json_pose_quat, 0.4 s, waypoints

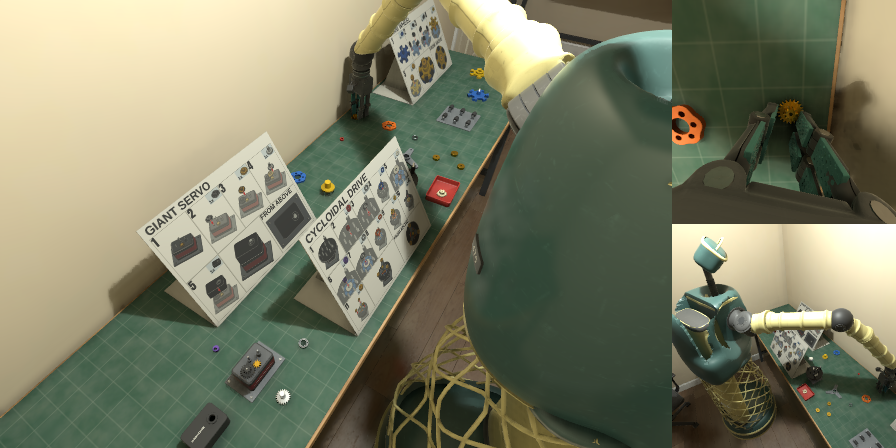R 441 -1040 24, 0 1 -100, 72 -69 -1, 27. Base. Camera 364 333 880, 9 -66 -74, -99 -12 -1
{"arm": {"position": [0.441, -1.040, 0.024], "rotation": [0.003, -0.920, -0.392, 0.000], "gripper": 0.027}, "base": [0.000, 0.000, 0.000]}

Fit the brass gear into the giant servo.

{"arm": {"position": [0.445, -1.041, 0.027], "rotation": [0.003, -0.921, -0.391, -0.002]}}
